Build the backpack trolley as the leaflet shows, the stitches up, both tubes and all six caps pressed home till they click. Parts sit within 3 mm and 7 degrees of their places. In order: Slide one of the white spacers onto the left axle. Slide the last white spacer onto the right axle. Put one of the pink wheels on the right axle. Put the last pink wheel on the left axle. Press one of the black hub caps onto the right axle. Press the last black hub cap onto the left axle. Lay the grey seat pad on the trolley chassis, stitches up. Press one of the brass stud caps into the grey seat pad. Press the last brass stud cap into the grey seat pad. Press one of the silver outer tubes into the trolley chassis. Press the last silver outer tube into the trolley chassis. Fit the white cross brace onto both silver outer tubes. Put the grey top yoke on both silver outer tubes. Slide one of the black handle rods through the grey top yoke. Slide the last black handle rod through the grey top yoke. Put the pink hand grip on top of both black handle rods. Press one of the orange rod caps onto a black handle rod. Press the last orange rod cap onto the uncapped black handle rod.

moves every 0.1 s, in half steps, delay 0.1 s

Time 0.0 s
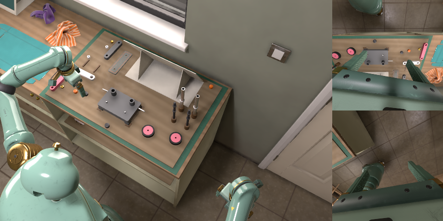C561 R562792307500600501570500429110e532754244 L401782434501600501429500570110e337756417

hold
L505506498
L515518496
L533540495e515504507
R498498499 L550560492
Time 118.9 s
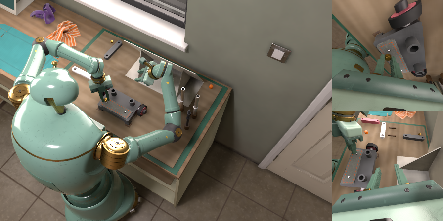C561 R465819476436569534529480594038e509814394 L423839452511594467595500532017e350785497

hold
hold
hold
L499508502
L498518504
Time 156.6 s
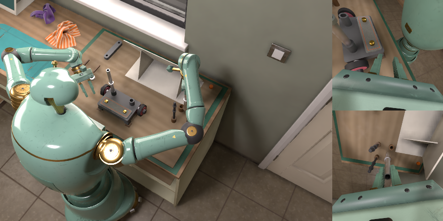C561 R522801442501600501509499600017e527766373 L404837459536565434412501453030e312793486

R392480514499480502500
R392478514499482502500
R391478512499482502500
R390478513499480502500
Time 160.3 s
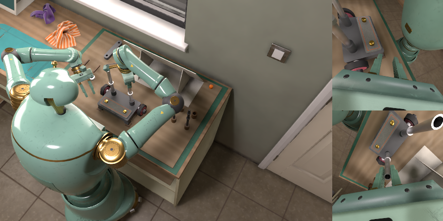C561 R458805452499600499470501595017e509770407 L404837459536565434412501453030e312793486

hold
R498512499
R500510500
R500506500
R500500500
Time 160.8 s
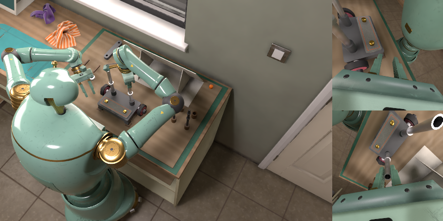C561 R458805452499600499470501595017e509770407 L404837459536565434412501453030e312793486

R498498499
R498496499
hold
hold
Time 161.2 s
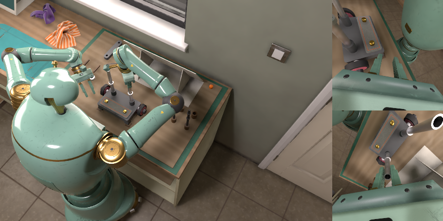C561 R458805452499600498470501595017e509769407 L404837459536565434412501453030e312793486

R499498497
R499500497500500500514
R498500499500500500513
hold
hold
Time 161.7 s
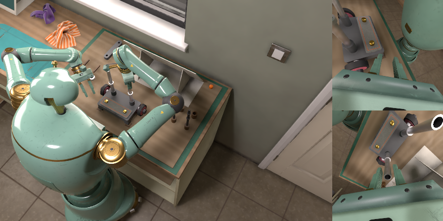C561 R457805452499600499470501595030e509769407 L404837459536565434412501453030e312793486

R501496498
R499484497
R499466497
R496446498
R494434495499500502540
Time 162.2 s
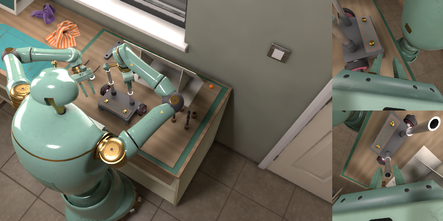C561 R457800452499600498470501595030e508765407 L404837459536565434412501453030e312793486

R490440478498502508500
R486456458497506516500
R482476439497510525500e526542481
R475496429496512533500
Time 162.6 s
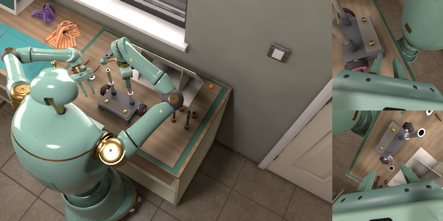C561 R455789446491600497472500596070e511764404 L404837459536565434412501453030e312793486

R474516431494514537500
R476534438494514537500
R478552452494514537500
R481568465494514537500
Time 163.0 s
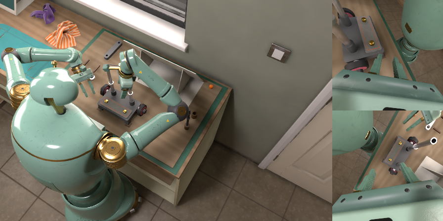C561 R450793433466594497482497598070e516786399 L404837459536565434412501453030e312793486

R486578474493514539500
R486578478494514537500
R487578481494514537500
R489578482495514535500
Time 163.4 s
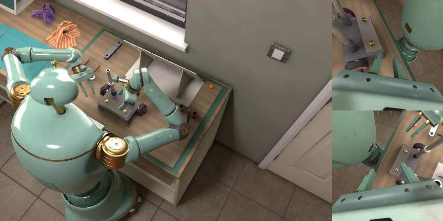C561 R446809428442581498493498600070e515812385 L404837459536565434412501453030e312793486

R492572483497512531500e475594416
R492558488496510527500e474574427
R494540493497508521500
R495524496497506512500
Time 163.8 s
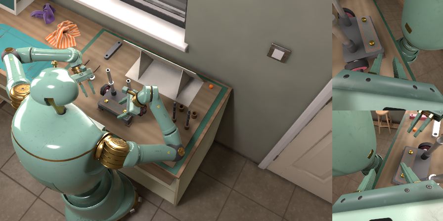C561 R444823425425566501502500600070e511827370 L404837459536565434412501453030e312793486

R497512497
R499504497500500500500
hold
hold
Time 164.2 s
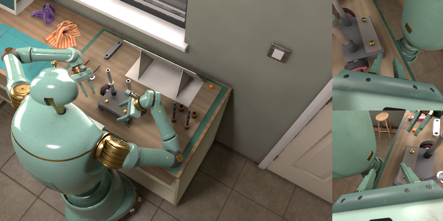C561 R444825425423564502504501600070e510829368 L404837459536565434412501453030e312793486

L519498511500500500540
L540498523
L567498535
L587496546
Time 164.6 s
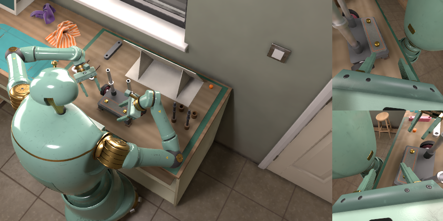C561 R444825425423564502503501600070e510829368 L409837462536565433412500453070e316794488

L596496551
L596498551
L593500552
L591502551499498497500
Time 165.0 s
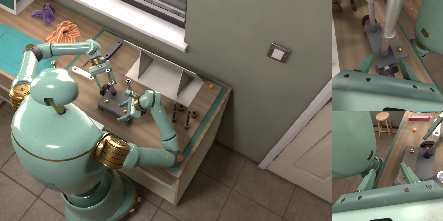C561 R444825425423564502503501600070e510829368 L431837475536565433412500453070e340796495

L583504545497496497500
L571506537494494493500
L553508529489490491500e547532489
L539510520484486486500e525548483
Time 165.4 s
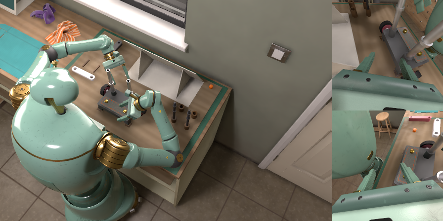C561 R444825425423564502503501600070e510829368 L446838483541560431413501450070e356799494

L525514512479484484500e505560480
L515518507475482482500e491564476
L506520501473482481500e484568473
L504518500472482479500e483566470
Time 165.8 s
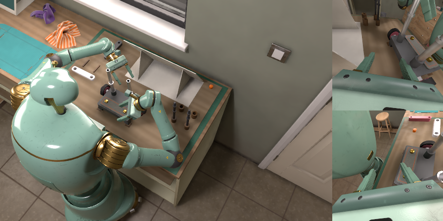C561 R444825425423564502503501600070e510829368 L450841485555542428420502440070e356812489

L503516499475484482500e486562467
L502512501480486486500e492552470
L502508501485490489500e496536476
L501506498491494491500e499524482
